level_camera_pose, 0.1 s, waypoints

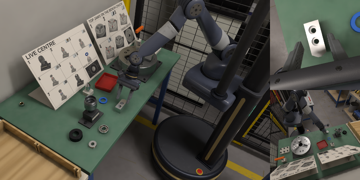R 27 805 806, -22 88 -41, -88 0 47, 49. Base. Camera 863, 7 67 74, 99 -11 0
R507701451478588459412500547049 B500500500

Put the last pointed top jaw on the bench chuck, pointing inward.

R505706450478588459412500547049
